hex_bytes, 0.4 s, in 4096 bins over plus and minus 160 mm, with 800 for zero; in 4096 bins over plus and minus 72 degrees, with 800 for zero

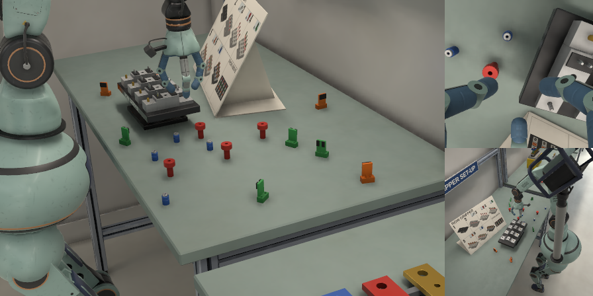R -129 601 1609, 0 100 -1, -20 1 98, 48, tips 0 -32 146, 27 16 146, -28 16 146. Base. Camera 724, -3 43 90, 100 6 0

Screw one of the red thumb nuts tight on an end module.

6D0678A597E180086CD038008897D67507997BB8B378B7BB800800800
